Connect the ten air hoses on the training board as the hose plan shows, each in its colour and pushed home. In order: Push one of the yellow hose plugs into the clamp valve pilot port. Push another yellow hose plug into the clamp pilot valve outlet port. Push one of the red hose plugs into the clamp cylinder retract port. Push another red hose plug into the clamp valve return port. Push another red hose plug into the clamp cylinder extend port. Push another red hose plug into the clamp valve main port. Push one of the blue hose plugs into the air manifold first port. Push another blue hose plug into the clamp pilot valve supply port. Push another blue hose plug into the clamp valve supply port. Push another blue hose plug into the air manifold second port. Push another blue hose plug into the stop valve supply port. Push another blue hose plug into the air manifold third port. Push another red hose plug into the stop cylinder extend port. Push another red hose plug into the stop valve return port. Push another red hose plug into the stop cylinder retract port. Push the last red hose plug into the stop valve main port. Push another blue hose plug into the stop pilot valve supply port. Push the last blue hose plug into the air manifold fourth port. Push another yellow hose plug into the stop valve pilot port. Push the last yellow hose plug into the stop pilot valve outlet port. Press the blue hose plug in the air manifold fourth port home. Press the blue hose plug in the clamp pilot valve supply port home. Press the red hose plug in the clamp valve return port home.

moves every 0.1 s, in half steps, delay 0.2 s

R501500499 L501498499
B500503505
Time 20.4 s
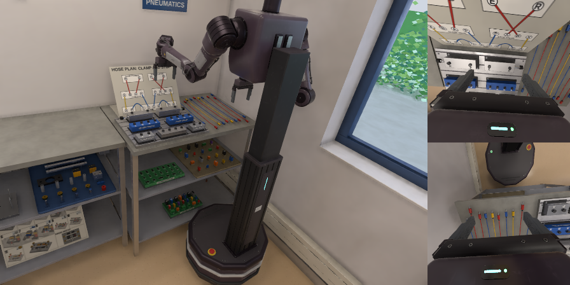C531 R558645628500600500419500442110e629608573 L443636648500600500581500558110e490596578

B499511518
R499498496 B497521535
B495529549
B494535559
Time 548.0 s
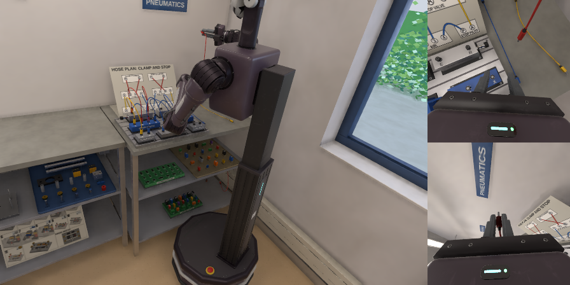C531 R491564668407501535512595529013e580631630 L489662628494582557599500511040e475638518

L529488541
L522490536
L517492530
L509496519e483476526
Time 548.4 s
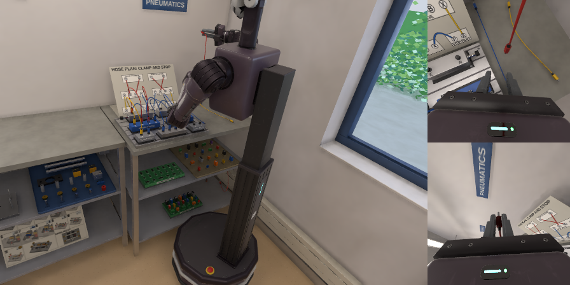C531 R491564668407501535512595529013e580631630 L496660637494582556599500511034e478634527

Le467470520
Le463470515
L500496497500500500494e467468514
L503496506e478470517
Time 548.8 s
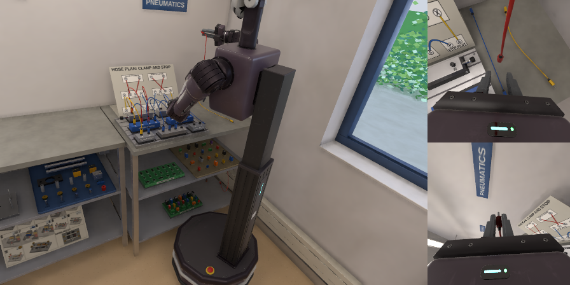C531 R491564668407501535512595529013e580631631 L498660642494582557599500511034e475629533

L502498517
L500500521500502500504
L499498523
L496500522
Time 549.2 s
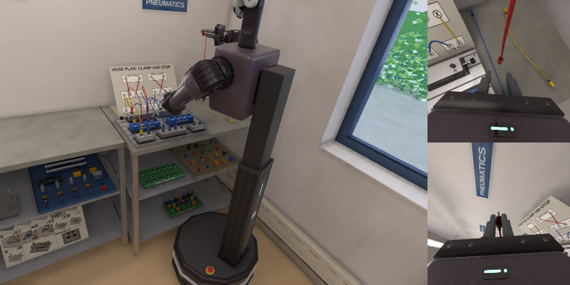C531 R491564668407501535512595529013e580631630 L498660644494582557599500511032e471624536

L496498520
L495500513
L500500508
L501498504
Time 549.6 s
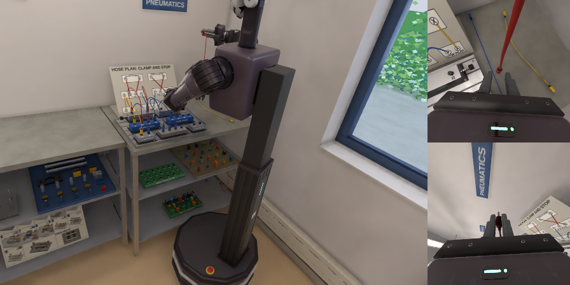C531 R491564668407501535512595529013e580631630 L498660650494582557599500510028e472621540

hold
hold
L499498496500498500472
hold
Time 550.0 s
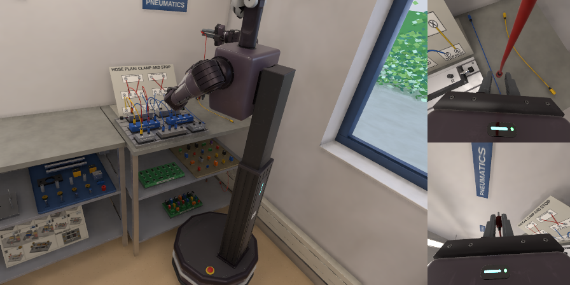C531 R491564668407501535512595529013e580631630 L498660652494582557599500510028e472620541

hold
hold
hold
hold
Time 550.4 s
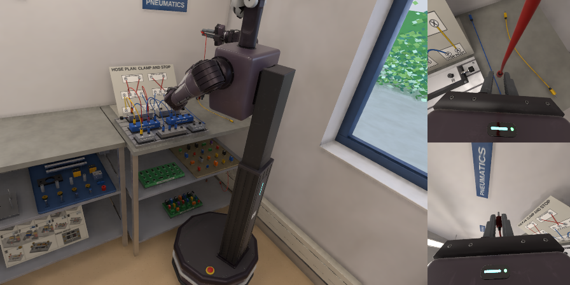C531 R491564668407501535512595529013e580631630 L497660652494582557599500511015e472620541

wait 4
L502498496
Le494494503
hold
hold
hold
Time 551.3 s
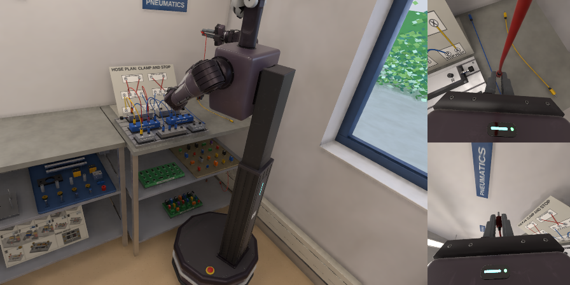C531 R491564668407501535512595529013e580631630 L498660651494582557599500511011e472620541

R496500493499498499500e510494507 L499492493501500501500
R491504490494496497500e522484515 L496486490503498500500
R484506482492494494500e529472522 L492482488503496500500
R476508476489492491500 L489478488503494503500
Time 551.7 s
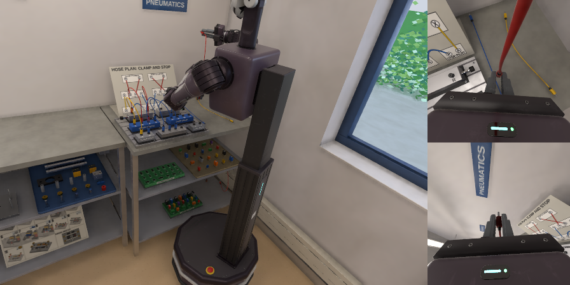C531 R490564668406502535512595528013e581631631 L497659651493582557599501511011e471620541

R466512472485490489500 L485472487504492504500
R458516466481490488500e515448540 L481468485506492503500e489496494
R448520461477488483500e523430546 L474464480506490503500
R444526457474486483500 L471460478504488504500
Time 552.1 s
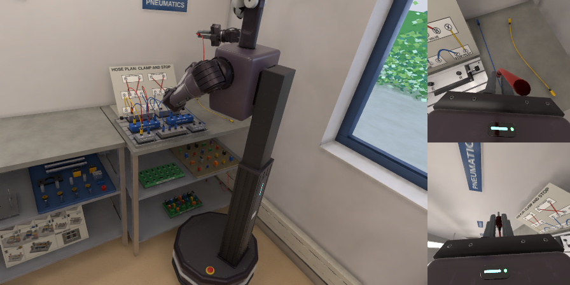C531 R484567663405512528518597519013e585624637 L494654649489580559599502516011e470621539

R440528458472488485500 L473464476504486504500
R434532460471490483500 L474466475504488504500
R432536462470490485500 L474472472503488503500
R431542463469492487500 L474480472503486503500
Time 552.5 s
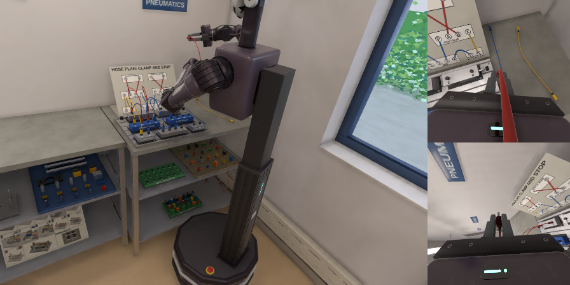C531 R471573655405528515529596501013e586611646 L488647645481577560597504525011e468622537

R429546464468494489500 L474488472501486504500
R431550466467496487500 L477494469500488503500
R432554470468498489500 L480498469499488501500
R435558473468500489500 L480502469499488501500
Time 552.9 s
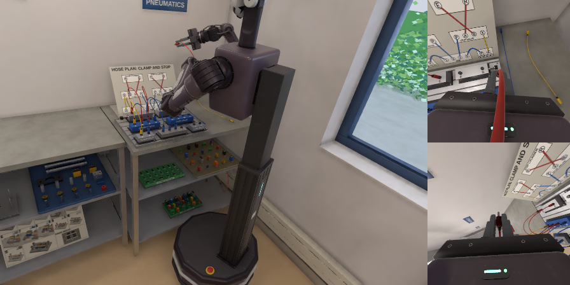C531 R455583649408540502539590480013e573607651 L482643639474576559594506535011e469625534

R442566475468502489500 L483508470499490499500
R450568475468504489500 L487516468499490499500
R457570477469506487500 L491518470497490500500
R464570479471508486500e463524480 L496520471496492498500
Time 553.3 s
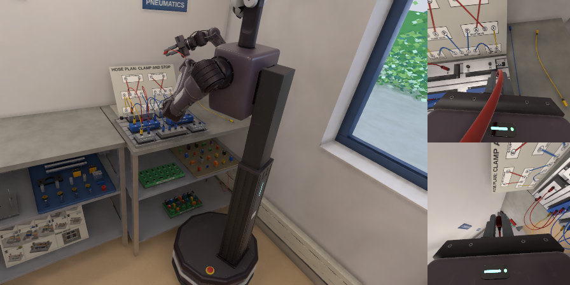C531 R440597644412547491546578458013e560610649 L478645633469577556591505542011e471629530

R475570482471512483500 L500522470497492497500
R485570484472514482500 L503526470497494497500
R494570484475514482500 L504524472497494497500
R498574483475514482500 L507522472497494497500
